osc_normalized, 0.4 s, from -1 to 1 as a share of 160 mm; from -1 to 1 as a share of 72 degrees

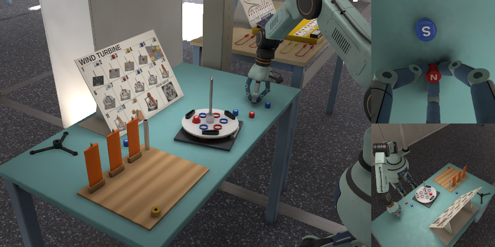R 455 -372 20, 9 9 -99, 71 69 12, 17, tips 0 -16 146, 14 8 146, -15 9 146. Base. Camera -2 970 713, 44 -75 -50, -86 -50 0

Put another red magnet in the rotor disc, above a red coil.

[0.005, 0.003, 0.061, 0.000, 0.000, 0.000, 0.96, 0.000, 0.000, 0.000, 0.000, 0.000, 0.000, 0.000, 0.000, 0.000, 0.000, 0.000, 0.000]
